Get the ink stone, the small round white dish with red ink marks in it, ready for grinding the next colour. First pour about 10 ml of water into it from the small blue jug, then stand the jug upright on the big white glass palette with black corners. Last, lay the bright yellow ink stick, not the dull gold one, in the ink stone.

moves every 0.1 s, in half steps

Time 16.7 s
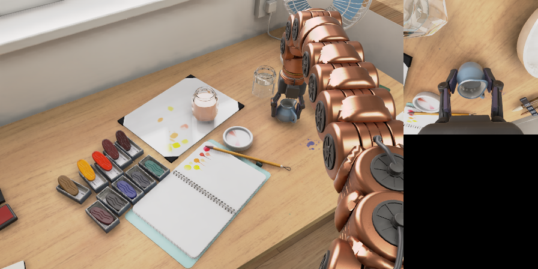C546 R559677450500600500599500486053e559595394

R500500500500500500460
R500500500500500500490
R500500500500500500490
R500496500500500500490
R500484500e504496498
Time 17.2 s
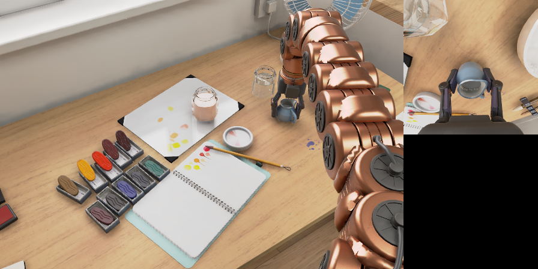C546 R559677450500600500599500486053e559595394

R500470500
R500456500
R500452500
R500468500
R500488500
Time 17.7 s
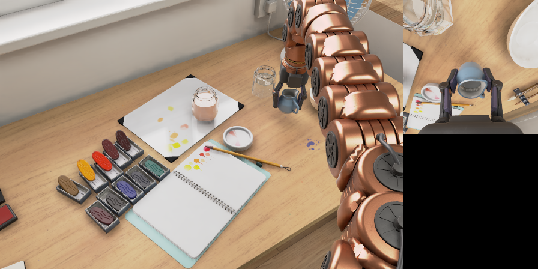C546 R559667450500600500599500486052e559590393

hold
hold
hold
R498498499
R483498490501502503500
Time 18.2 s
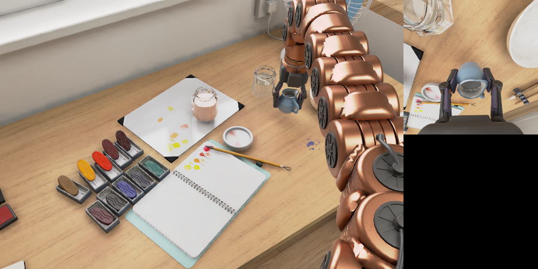C546 R559667450500600500599500486052e559590393

R463498480499504506500
R439500466496506511500
R421500461494510515500
R413498454494510515500e464468481
R411498455493510517500
